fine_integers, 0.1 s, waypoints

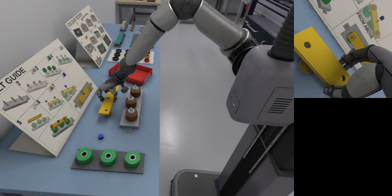R 584 -143 858, -2 -5 -100, 100 1 -2, 38, tips 15 14 105, 20 65 105, 6 65 105, -9 36 47. Base. Camera 374 466 1396, 5 -77 -64, -100 -9 3
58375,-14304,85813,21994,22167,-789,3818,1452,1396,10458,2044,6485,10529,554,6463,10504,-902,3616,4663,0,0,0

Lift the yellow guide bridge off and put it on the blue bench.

58509,-14314,82626,21883,22271,-844,2398,1603,4206,9651,1871,5079,10299,498,5081,10089,-853,3572,4696,17,6,7
